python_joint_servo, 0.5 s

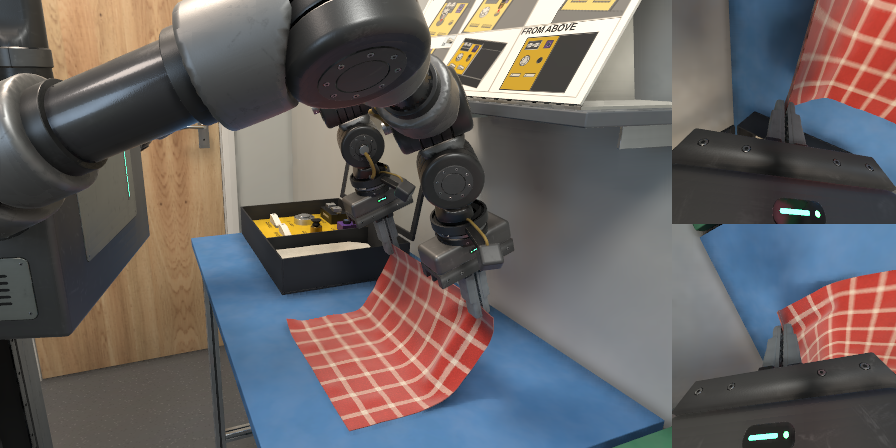R joints 115 15 -121 92 -52 7 63, 635 -107 129, 32 15 -93, -91 -23 -35, 2. L joints 121 9 -124 105 -65 4 -73, 566 140 130, 32 15 -94, -91 -24 -35, 2. Torso joints 644. Base. Camera 373 -690 434, 10 95 -30, 99 -11 1
right.servo_j([2.005, 0.262, -2.117, 1.599, -0.904, 0.118, 1.108])
right.gripper.move(0.002)
left.servo_j([2.109, 0.155, -2.166, 1.836, -1.126, 0.069, -1.270])
left.gripper.move(0.002)
torso.move(0.644)
base.move(0.000, 0.000, 0.000)

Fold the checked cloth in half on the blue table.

right.servo_j([2.029, 0.290, -2.090, 1.853, -1.002, 0.060, 1.276])
right.gripper.move(0.000)
left.servo_j([2.095, 0.203, -2.090, 2.090, -1.117, 0.025, -1.064])
left.gripper.move(0.000)
